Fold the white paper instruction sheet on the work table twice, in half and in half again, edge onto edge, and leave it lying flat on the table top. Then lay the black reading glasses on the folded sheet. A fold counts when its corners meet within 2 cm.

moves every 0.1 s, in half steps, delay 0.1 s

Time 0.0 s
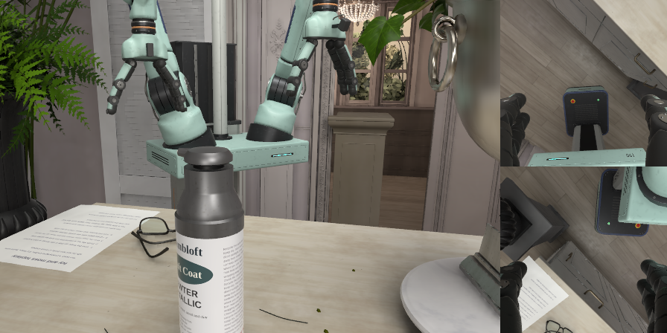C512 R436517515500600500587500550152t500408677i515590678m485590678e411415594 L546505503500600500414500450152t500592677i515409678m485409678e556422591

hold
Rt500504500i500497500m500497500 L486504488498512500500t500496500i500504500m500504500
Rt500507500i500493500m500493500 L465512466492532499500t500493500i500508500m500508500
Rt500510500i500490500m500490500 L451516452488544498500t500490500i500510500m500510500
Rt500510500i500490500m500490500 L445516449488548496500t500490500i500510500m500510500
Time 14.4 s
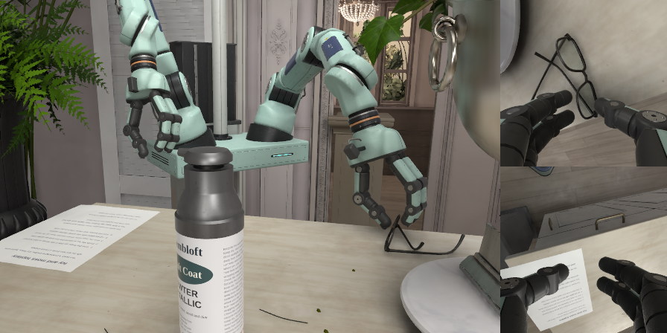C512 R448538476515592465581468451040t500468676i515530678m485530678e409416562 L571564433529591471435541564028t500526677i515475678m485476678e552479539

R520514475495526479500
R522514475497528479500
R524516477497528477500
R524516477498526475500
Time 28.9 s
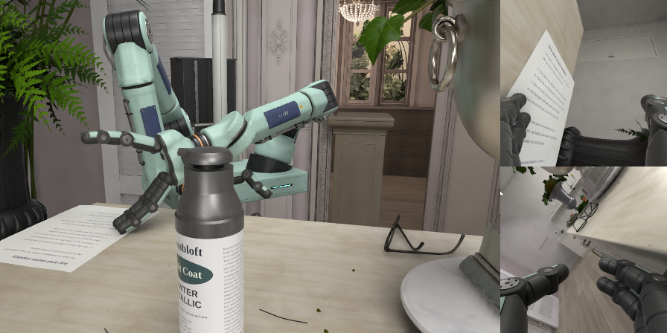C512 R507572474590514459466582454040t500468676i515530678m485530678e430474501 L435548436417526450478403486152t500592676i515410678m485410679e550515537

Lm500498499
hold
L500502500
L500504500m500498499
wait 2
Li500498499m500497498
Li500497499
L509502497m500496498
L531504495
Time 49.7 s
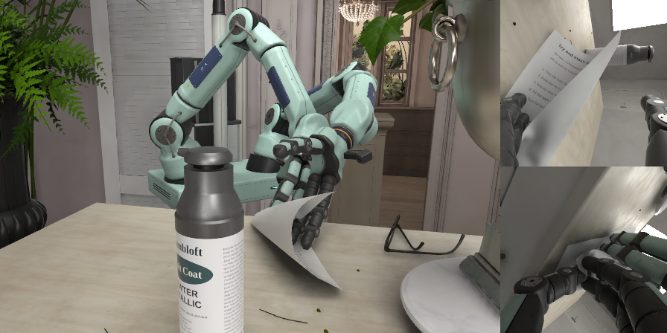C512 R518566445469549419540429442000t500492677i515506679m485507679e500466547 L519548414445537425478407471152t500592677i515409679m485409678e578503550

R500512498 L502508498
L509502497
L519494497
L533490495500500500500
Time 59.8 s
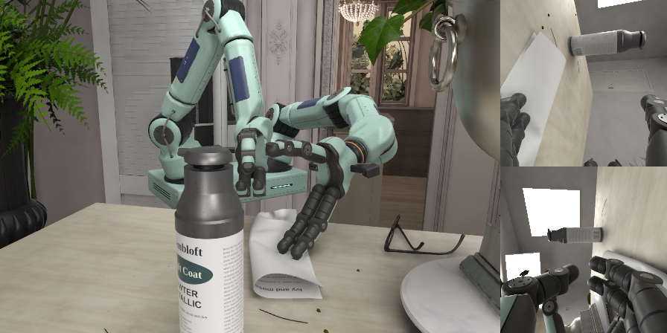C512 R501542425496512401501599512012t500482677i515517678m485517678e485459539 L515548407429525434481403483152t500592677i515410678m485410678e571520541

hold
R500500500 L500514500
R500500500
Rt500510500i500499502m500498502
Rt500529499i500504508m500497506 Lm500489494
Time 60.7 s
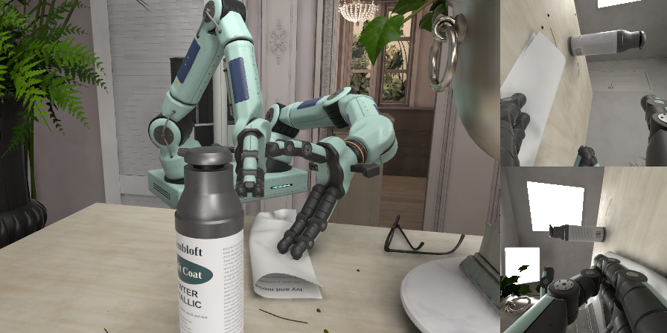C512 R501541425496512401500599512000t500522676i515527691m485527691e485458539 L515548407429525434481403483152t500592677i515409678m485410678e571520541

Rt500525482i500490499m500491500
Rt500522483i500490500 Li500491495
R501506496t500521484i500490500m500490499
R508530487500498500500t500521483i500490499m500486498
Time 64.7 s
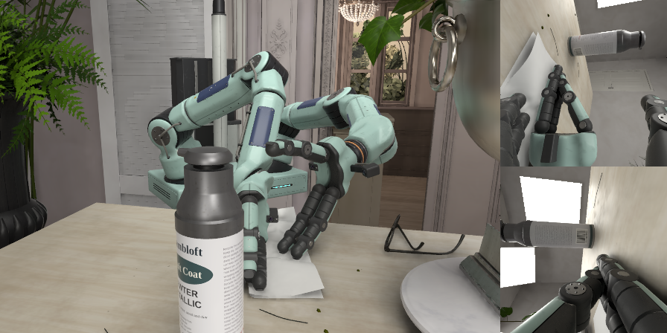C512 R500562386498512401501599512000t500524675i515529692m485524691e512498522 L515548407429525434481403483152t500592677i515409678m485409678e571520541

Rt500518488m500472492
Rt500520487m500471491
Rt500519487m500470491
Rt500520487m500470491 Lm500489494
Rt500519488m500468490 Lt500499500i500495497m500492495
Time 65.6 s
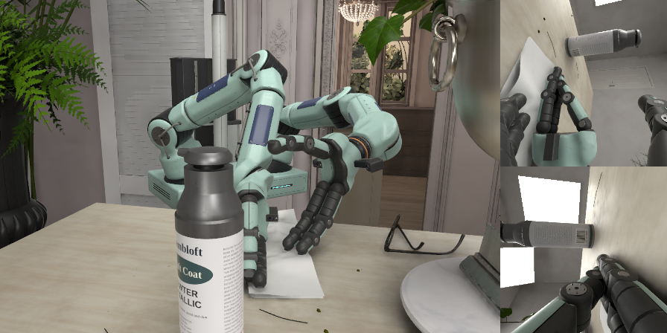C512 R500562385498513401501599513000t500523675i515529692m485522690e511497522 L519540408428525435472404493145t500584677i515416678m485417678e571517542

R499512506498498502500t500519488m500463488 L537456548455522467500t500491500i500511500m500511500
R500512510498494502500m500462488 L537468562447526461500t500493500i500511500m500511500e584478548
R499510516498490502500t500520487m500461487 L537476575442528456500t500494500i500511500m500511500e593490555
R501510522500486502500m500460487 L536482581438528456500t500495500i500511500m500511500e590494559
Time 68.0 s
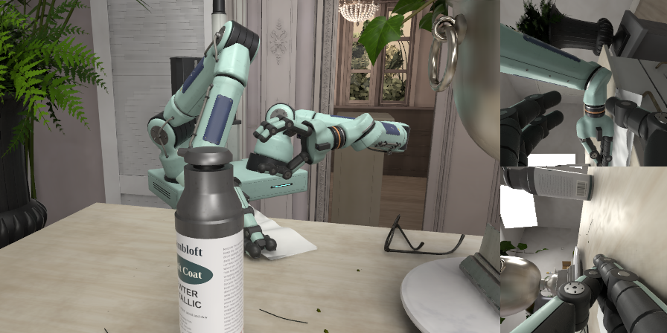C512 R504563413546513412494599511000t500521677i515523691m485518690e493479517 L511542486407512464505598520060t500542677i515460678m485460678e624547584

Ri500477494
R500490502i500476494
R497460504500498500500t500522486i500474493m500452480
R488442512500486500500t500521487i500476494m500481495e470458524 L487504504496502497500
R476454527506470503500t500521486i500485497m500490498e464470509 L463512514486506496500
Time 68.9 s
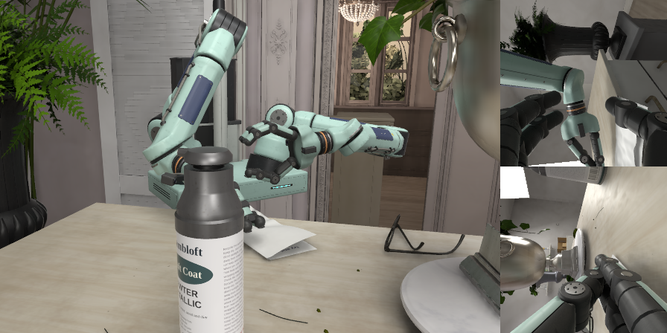C512 R497554422572523435483597515000t500524675i515527691m485526691e480471516 L497548490406511468511599503060t500542677i515460678m485460678e620552579

R486534512504484503500t500517486i500489499m500492499e465514464 L446538506479510495500
R499540504t500518485i500491499 L454544499479508495500
R500538500t500520483i500490499m500493499 L459552493481506495500
R500524500t500520483 L467562489486506496500
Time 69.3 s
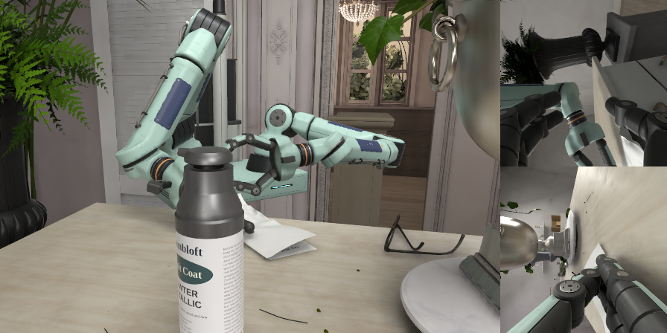C512 R495560424577524440481597515000t500522675i515528692m485526691e476475509 L488555491404510472514598488060t500542677i515460678m485460678e614562573

Rt500521483 L478562486492504497500
Rt500523482i500490499 L489538492
Rt500522484m500490499 L496512497
Rt500524483i500489499m500489499
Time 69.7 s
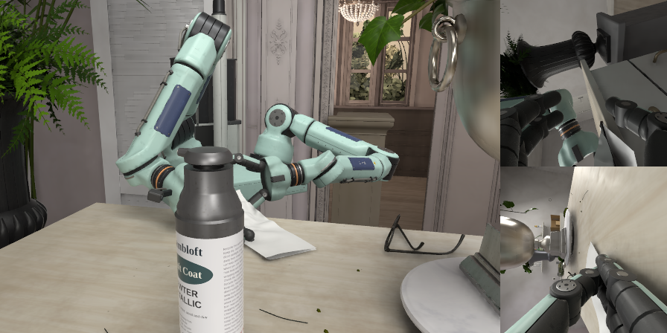C512 R495562424577524440481597515000t500522675i515527692m485525691e476476509 L484565488404510474515597483060t500542677i515460678m485460678e610568572

Rt500523484m500487498
Rm500487498
Rt500521485m500489499
Rt500521486m500491499
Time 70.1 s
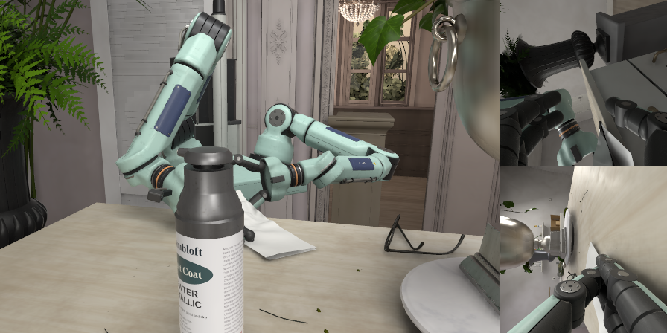C512 R495562424577524440481597515000t500523675i515528692m485526692e476476509 L484565488404511474515597483060t500542677i515460678m485460678e610568572

Rm500490499
Rm500489498
Rt500520487
Rt500519488
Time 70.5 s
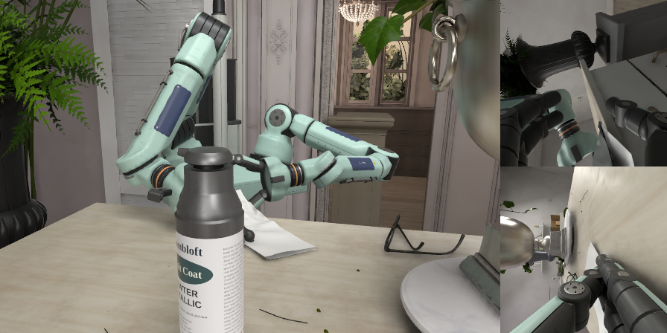C512 R495562424577524440481597515000t500524675i515528692m485526691e476475509 L484565488404511474515597483060t500542677i515460678m485460678e610568572

hold
Rt500517489i500489499m500486498
Rm500483497
Rm500481497
Ri500488498m500487498
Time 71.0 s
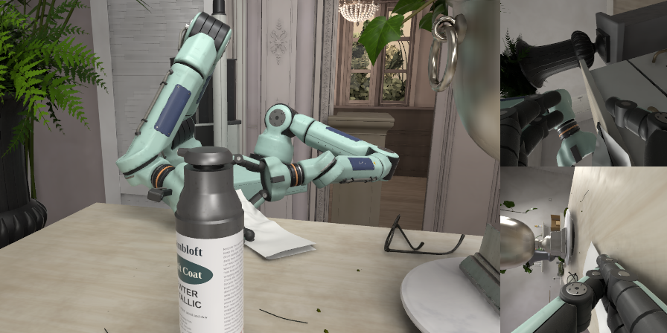C512 R495562424577524440481597515000t500524675i515529692m485526691e476475509 L484565488404511474515597483060t500542677i515460678m485460678e610568572

R498504500m500490499 L503502496
R498506500i500487498m500492499 L509510481
R498510500m500493499 L518516464
Rm500491499 L522514453
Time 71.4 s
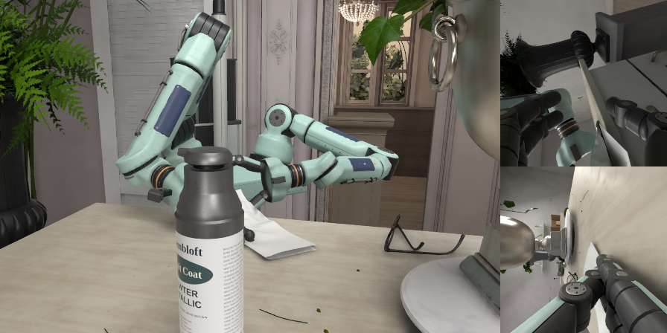C512 R495562424577524440481597514000t500523676i515527692m485526691e476476508 L486567485404511474516597483060t500542677i515460678m485460678e609569571

Rm500489498 L522506451t500498500i500502500m500502500
Rt500519488m500487498 L521500455t500494500i500505500m500505500
R500506500m500485497 L518496462t500491500i500509500m500509500
Rm500483497 L512490476t500489500i500511500m500511500
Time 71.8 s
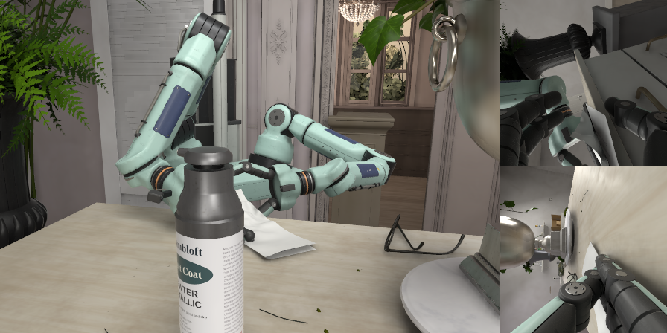C512 R495563424577524440481597514000t500523676i515527692m485525691e476476508 L490568476404511474515597483054t500539677i515462678m485462678e605570567

Rm500481496 L506486489t500489500i500511500m500511500
Rm500479495 L503484496t500489500i500511500m500511500
Rm500477495 L500484498i500511500m500511500
Rm500488498 L500484498t500494500i500505500m500505500
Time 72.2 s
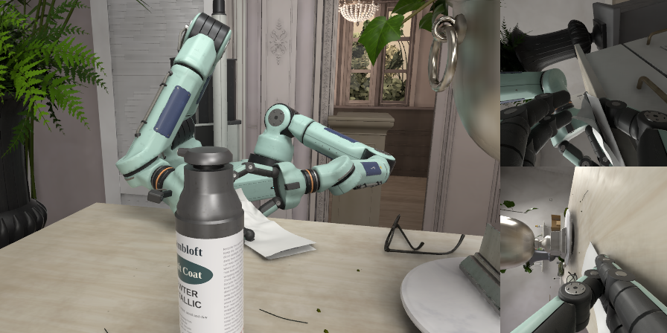C512 R495563424577524440481597514000t500522676i515527691m485523691e476476508 L491564474404511474515597483024t500524677i515477678m485477678e606567566

Rm500492499 L500484498t500495500i500505500m500505500
Rm500493499 L501484496498500502500t500496499i500502499m500502499
Rm500491499 L501484496496500501500t500493498i500505499m500505499
Rm500489498 L500488498493500503500t500494498i500505499m500505499
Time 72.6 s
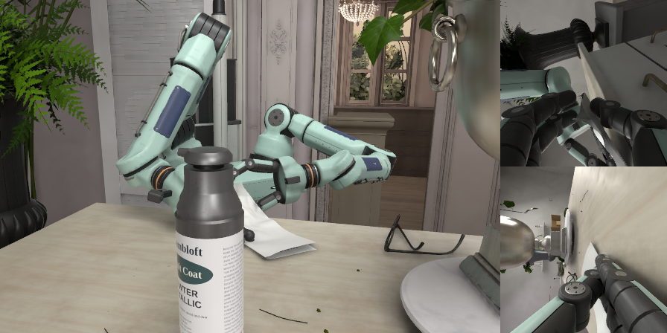C512 R495563424577524440481597514000t500523676i515527691m485525691e476476508 L491561473404510474515597481014t500518676i515482678m485482678e606566566

Rm500488498 L502490498490500502500i500504499m500504499
L503492496488500502500
Rm500490498 L501490496488500502500i500501500m500501500
Rm500492499 L500494498491502503500t500501501i500500501
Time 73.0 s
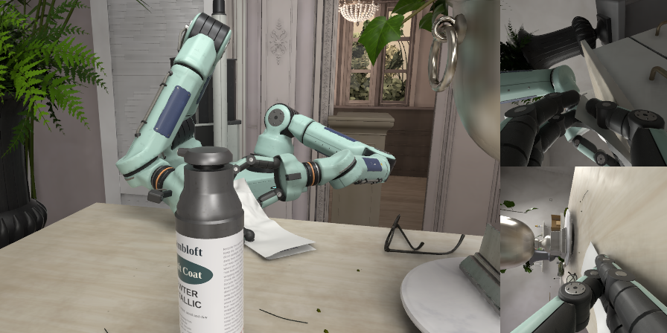C512 R495563424577524440481597514000t500523676i515527691m485525691e476476508 L491559473404507473514596474006t500514675i515486677m485485677e605569566

Rm500491499 Li500499501m500499501
Rm500489498
Rm500488498
Rm500491499
Rm500491499 Lt500498499i500502499m500502499
Lt500495499i500504499m500504499
Lt500494498i500505498m500505498
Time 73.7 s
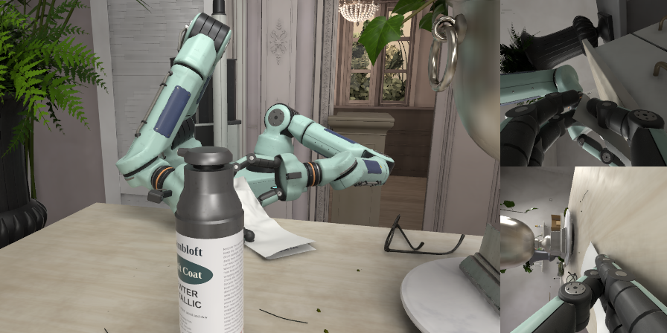C512 R495563424577524440481597514000t500523676i515527691m485526691e476476508 L492558473404505474512595472006t500514676i515486677m485485677e604570566

Rm500488498 Lt500495498m500505499
Rm500486498 Lt500496499i500503499m500504499
Rm500489498
Rm500492499 Li500502500
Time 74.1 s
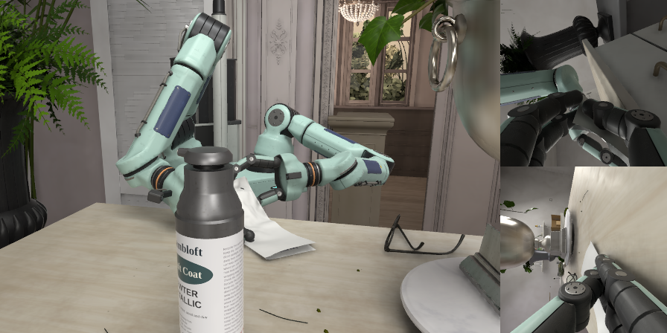C512 R495563424577524440481597514000t500523676i515527691m485526691e476476508 L492558473404505474512595472000t500508674i515492676m485490676e604570566

Rt500520487m500493499 Lm500502499
Rt500519487m500492499 Lt500498499i500502500
Rm500490499
Rm500488498 L501496496506498501500m500503500
Rt500520487m500485497 L506482487529498507500e499484492
Rm500481496 L512468478552496514500e500466486
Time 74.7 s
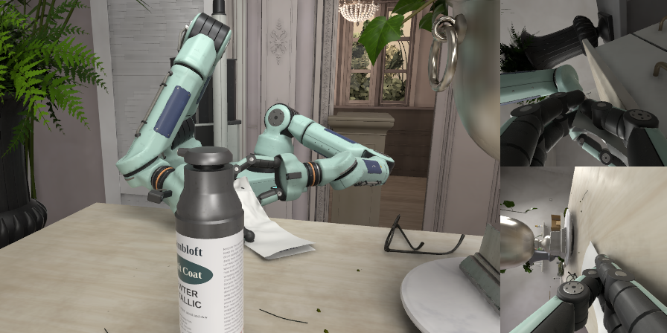C512 R495563424577524440481597514000t500522676i515526691m485525691e476476508 L492558472404505474512596476000t500508674i515492676m485491676e604568565

L515462472562496518500
Rm500481496 L515462470564496518500i500501500
Rm500479495 L513464468564494518500t500498500
Rm500477495 L515464466564492518500
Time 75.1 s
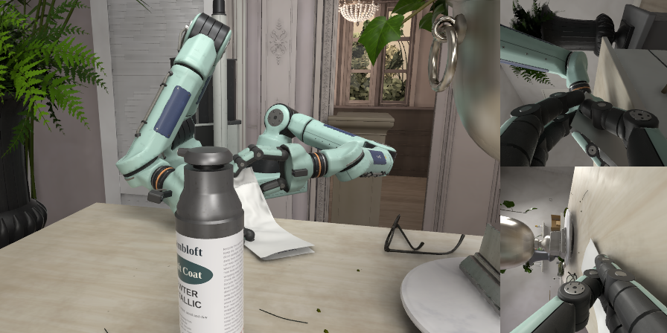C512 R495563424577524440481597514000t500522676i515526691m485523691e476476508 L495550467404505473499598522000t500508674i515493676m485491677e604557562

Rm500482496 L518466460564490516500m500503499
Rm500491498 L521468455564488516500t500497499i500502500
Rm500493499 L522470451562486516500
L522476451562484516500m500504499
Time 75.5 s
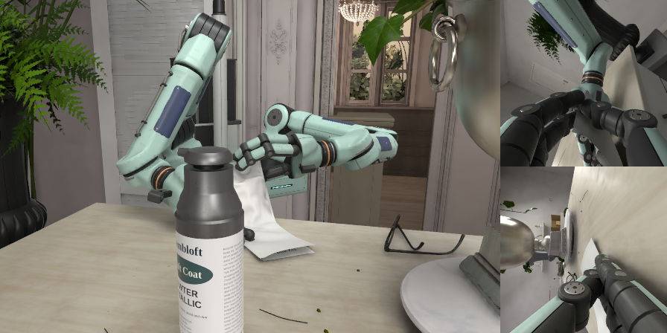C512 R495563424577524440481597514000t500522676i515526691m485524691e476476508 L499542456406507468483572567000t500507674i515493676m485491677e603544559

Rm500490499 L524484447562482516500i500502499
Rm500488498 L527490444560480516500t500497499
Rm500487498 L528496440560478516500i500502499
Rm500486497 L528500440560476516500e476454484
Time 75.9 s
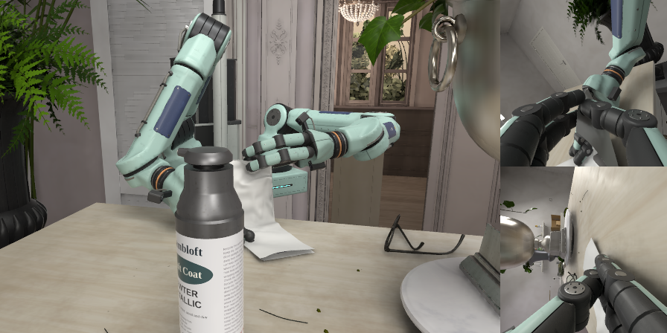C512 R495563424577524440481597514000t500522676i515526691m485524691e476476508 L504539446409512461468538587000t500507675i515493676m485491677e599533555

L528510438558474515500e473464482
Rm500488498 L528520438554474515500
Rm500488498 L528526438550474514500
L528530440549472512500
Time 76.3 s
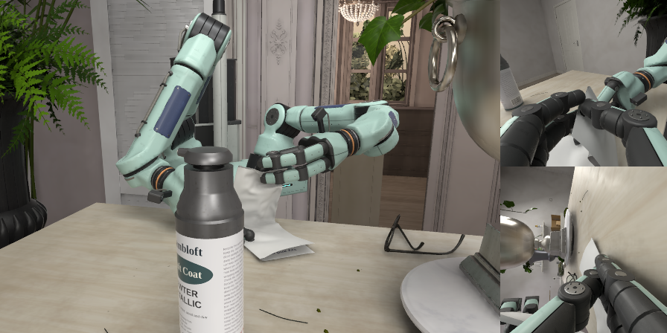C512 R495563424577524440481597514000t500522676i515526691m485524691e476476508 L510542433415520452450496587000t500507675i515493676m485491677e592526551

L527538444545474509500
L524544447539476508500
L522552451534478505500
Rm500486498 L519554454526480502500t500496499
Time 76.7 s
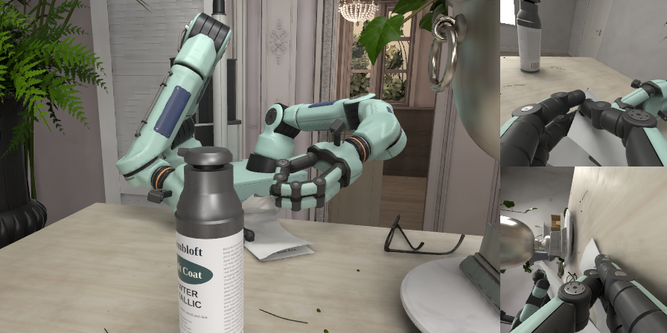C512 R495563424577524440481597514000t500522676i515526691m485524691e476476508 L516551421422530445438466571000t500507675i515493676m485492677e583524546

L514554464518486499500
Rm500488498 L510548475512492498500
Rm500489498 L506538485i500503499m500505498
L505526493
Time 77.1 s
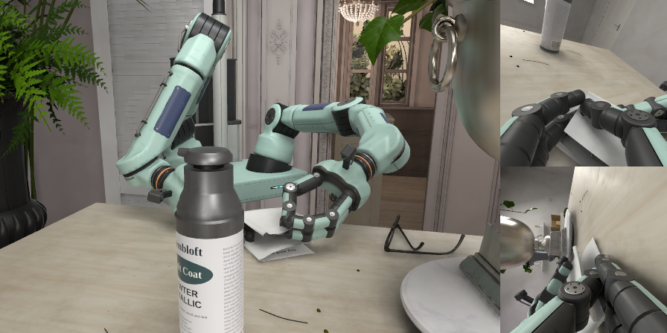C512 R495563424577524440481597514000t500522676i515526691m485524691e476476508 L519562414426537444433457560000t500507675i515493676m485491677e575529541

Rm500487498
Rm500486498
Rm500484497 Lt500496498
Rm500488498
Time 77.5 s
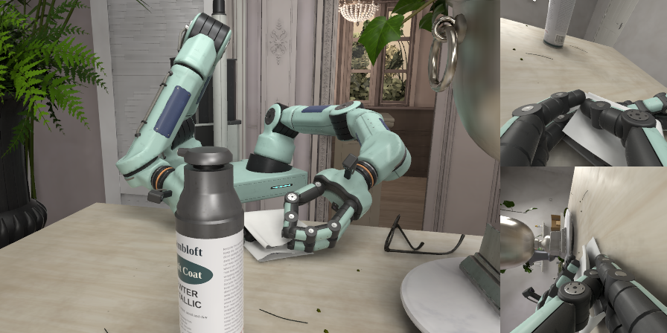C512 R495563424577524440481597514000t500522676i515526691m485524691e476476508 L520564414426537443432458560000t500507675i515494676m485491677e575529541

Rm500491499
Rm500493499
hold
Ri500488498m500487498
Ri500486498m500485497
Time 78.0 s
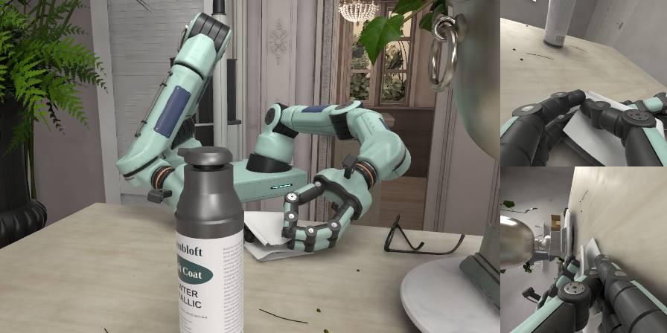C512 R495563424577524440481597515000t500521677i515525691m485525691e476476508 L520564414426537443432458560000t500507675i515494676m485491677e575529541

Ri500485497m500483497
Ri500483497m500482496
Ri500482496m500481496
Ri500481496m500480495
Ri500480495m500479495
Ri500485497m500484496
Ri500490498m500491498
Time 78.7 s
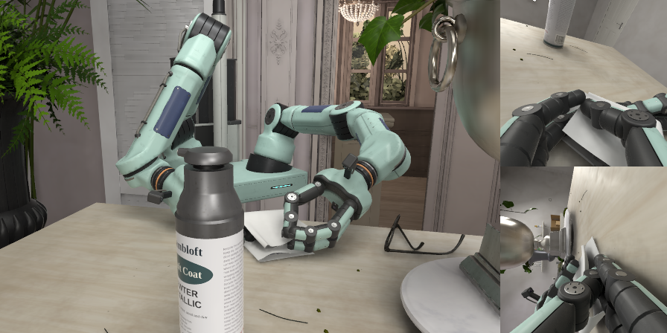C512 R495563424577524440481597515000t500523676i515525691m485524691e476476508 L520564414426537443432458560000t500507675i515494676m485491677e575529541

Ri500488498m500484497
Ri500487498m500481496
Rm500479496
Ri500487498m500478495
Rm500476495
Rm500475494
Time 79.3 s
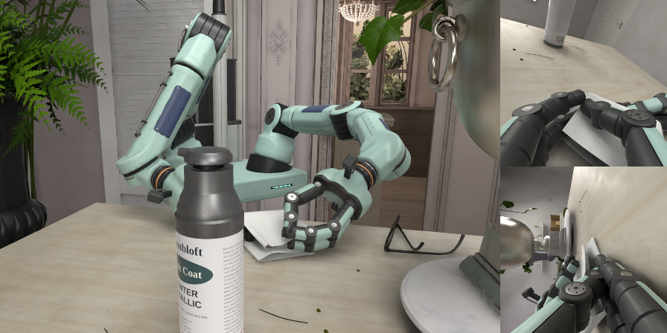C512 R495563424577524440481597515000t500523675i515525691m485524691e476476508 L520564414426537443432458560000t500507675i515494676m485491677e575529541

Ri500488498m500473494
Rm500471493
Rm500470492
Ri500488498m500469492
Rm500467491
Ri500487498m500466490
Ri500485497m500470492
Ri500486498m500483497
Ri500488498m500488498
Ri500486498m500486498
Rm500483497
Rt500518488i500486498m500484497
Rt500519488i500489498m500481496
Ri500488498m500480496
Rm500476495
Rt500518488i500486498
Rm500474494
Rm500477495
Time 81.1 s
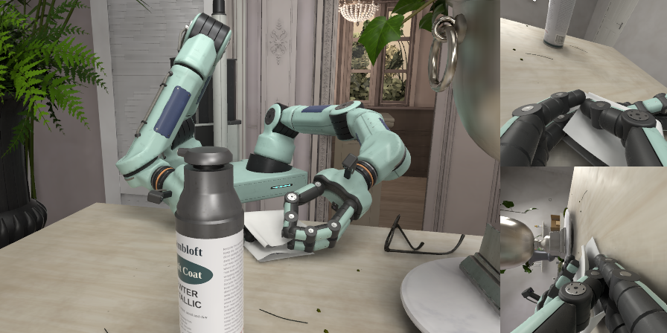C512 R495563424577524440481597515000t500523676i515525691m485524691e476476508 L520564414426537443432458560000t500507675i515494676m485491677e575529541

Rt500520487i500489498m500483497
Rt500519487i500488498m500490498
Rt500520487i500489498m500492499
Rt500519488i500487498m500490498
Rm500488498 L499494496500502500500
Rt500517489m500484497 L497490493500504500500
Rt500518488m500483497 L492492489500504500500
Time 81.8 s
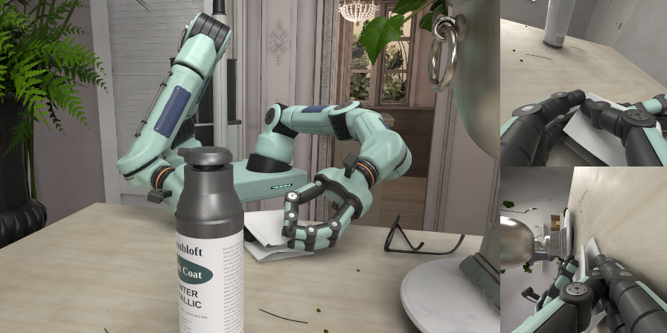C512 R495563424577524440481597515000t500524675i515526691m485525691e476476508 L519563413426537444433458561000t500507675i515494676m485491677e573530540

Rm500481496 L490500488500504500500
Rt500518488m500480496 L491508493
Rm500478495 L498514498
Rm500477495 L502510498
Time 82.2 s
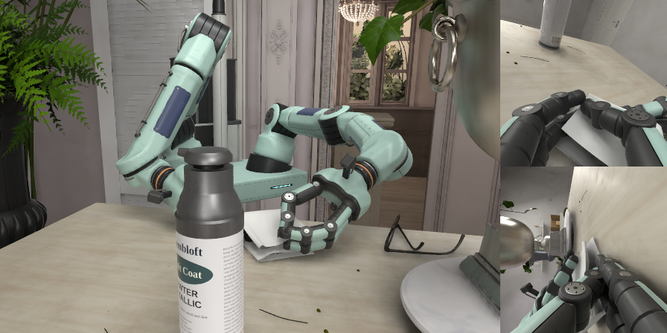C512 R495563424577524440481597515000t500523675i515525691m485524691e476476508 L518564412425537446434458563000t500507675i515494676m485491677e567533538

Rm500475494
Rm500473494
Ri500490498m500472493
Rt500519487m500470492
Rt500519488i500487498m500482496
Rt500519487i500485498m500490498
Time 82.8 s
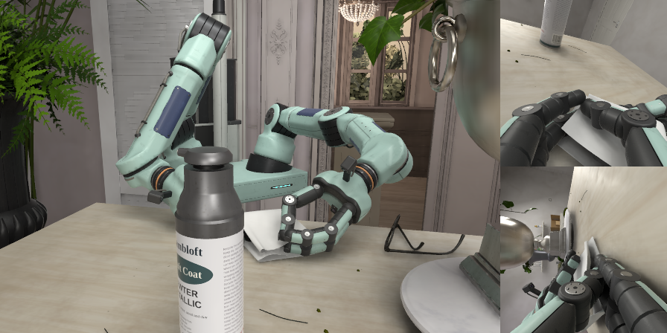C512 R495563424577524440481597515000t500523676i515525691m485523691e476476508 L518564411425537446434458562000t500507675i515494676m485491677e567533538

Rt500519488i500483497m500492499
Ri500485497m500490498
Ri500488498m500488498
Ri500486498m500486498
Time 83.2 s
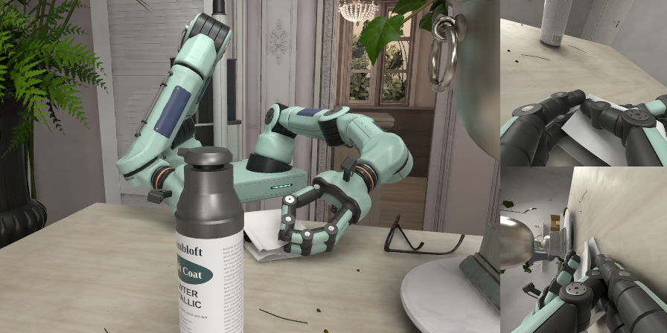C512 R495563424577524440481597515000t500524675i515525691m485524691e476476508 L518564411425537446434458562000t500507675i515494676m485491677e567533538

Ri500487498m500484497
Ri500488498m500482497
Ri500493499m500479496
Ri500489498
Ri500488498m500475494
Rm500474494
Ri500486498m500473493
Ri500484497m500483497
Ri500485497m500487498
Ri500486498m500486497
Ri500487498m500489498
Ri500486498m500487498
Ri500493499m500485497
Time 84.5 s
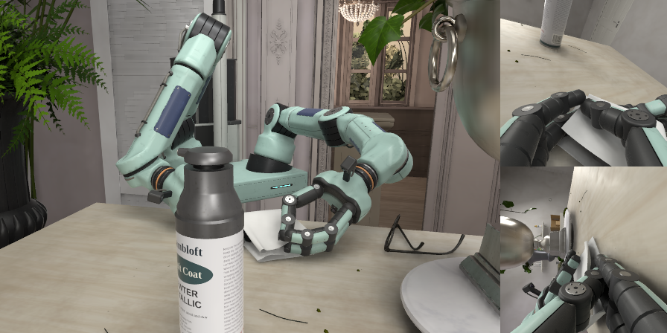C512 R495563424577524440481597515000t500524675i515525691m485524691e476476508 L518565411425537446434458562000t500507675i515494676m485491677e567533538

Rm500483497
Rm500481496
Ri500489498m500479496
Rm500478495
Ri500488498m500476495
Ri500485498m500474494
Ri500483497m500473493
Ri500485498m500471493
Ri500492499m500477495
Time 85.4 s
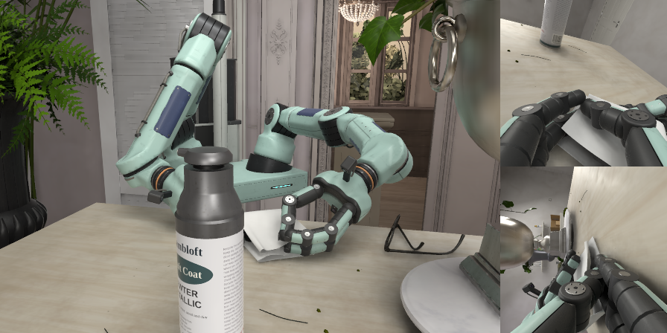C512 R495563424577524440481597515000t500523676i515524691m485522691e476476508 L518565411425537446434458562000t500507675i515494676m485491677e567533538

Rm500485497
Ri500490498m500491498
Rm500493499
Rm500493499
hold
Rm500491499
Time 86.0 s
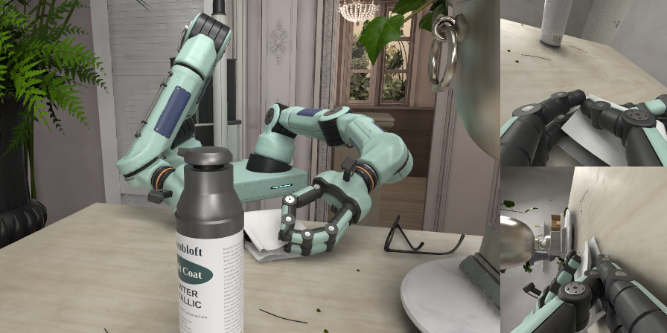C512 R495563424577524440481597514000t500523676i515526691m485525691e476476508 L518565411425537446434458562000t500507675i515494676m485491677e567533538

Rm500489498
Rm500488498
Rm500486497
Rm500487498
Rm500488498
hold
Rm500489498
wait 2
Rm500488498
R498502502
R498492502 L500502500
R492484501
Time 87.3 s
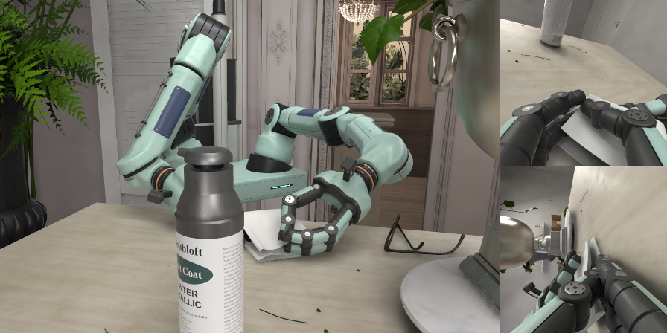C512 R495562424577524440481597515000t500523676i515527691m485524691e476476509 L518565411425537446434458562000t500507675i515494676m485491677e567533538

R472484498m500488498 L500502500
R452488498500498500500
R448482510497494495500 Lt500498499i500501500m500503499
R462468524495488491500
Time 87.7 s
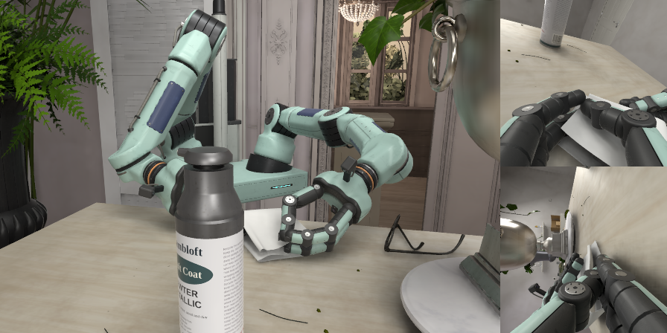C512 R488560424577524441481597514000t500523676i515527691m485524691e469473507 L518565411425537446434458562000t500507675i515494676m485492677e566533538

R486456538494482489500t500519486i500489499m500489499 Lt500497499i500502500m500504499
R509452544492478489500t500518486i500489498 Lt500496498i500503499m500505498
R544466539493472491500i500490499m500491499
R574484532497468493500t500519484m500492499e510504500 Lt500495498i500503499
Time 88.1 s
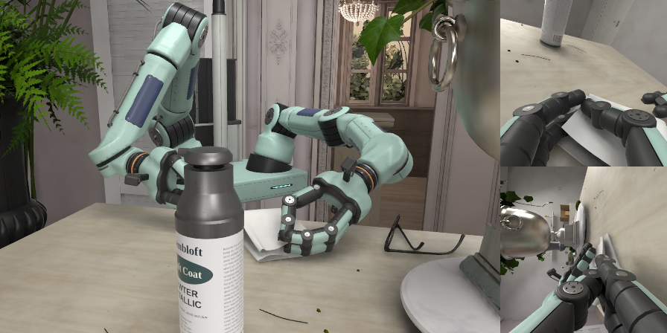C512 R487550432586515451487599507000t500522676i515527691m485525691e461469509 L518565411425537446434458562000t500507675i515494677m485492678e566534538

R589496526498468498500t500521483i500491499e527514496
R585504526498472498500t500520483i500492499m500493499e527516494
R558518519500480498500t500521482
R535536512t500521481i500493499m500494499
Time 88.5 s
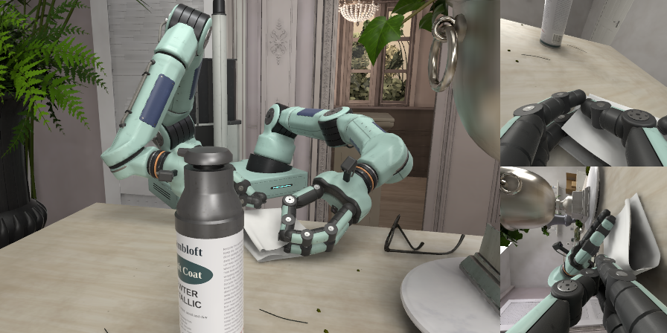C512 R506551439595512471488599504000t500522675i515526691m485525691e466472507 L518565411425537446434458562000t500507675i515494677m485492677e566534538

R517544505500496500500t500520481m500495499
R510546504t500521482i500493499
R504538501t500524481i500492499
R500528500t500527480i500492499m500491499
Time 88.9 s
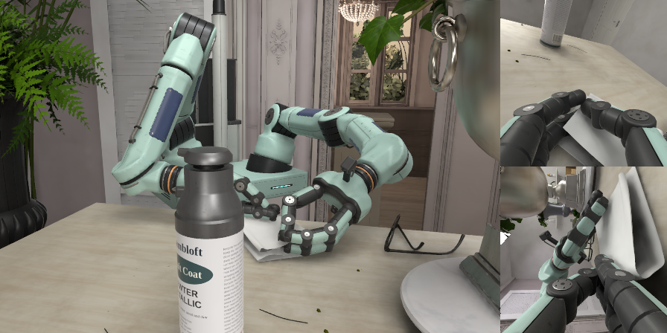C512 R508560440596512473488599503000t500521675i515525691m485523691e468478503 L518565411425537446434458562000t500507675i515494677m485492677e566533538

R500524500i500490499m500490498
R500522500t500528480i500488498m500491499
R500514500i500486498m500493499 L500502500
Rt500526481i500484497m500492499
